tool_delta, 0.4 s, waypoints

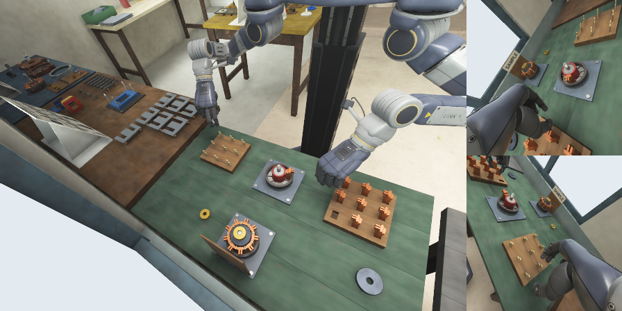R -157 513 614, 0 100 0, -4 0 -100, 52, tips 15 14 124, 24 81 126, 6 80 125, -10 40 66, -21 39 59. L 181 542 318, 1 100 -7, 94 1 34, 9, tips 15 -30 124, 15 -64 126, 6 -44 74, -10 -40 66, -21 -39 59. Base. Camera 1441, -13 77 63, 99 17 0

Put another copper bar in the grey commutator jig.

R500500500500500500499t500501500r500500500l500500499 L483514502496505451501t500500500i500500500m500500500r500500500l500500500 B500500500
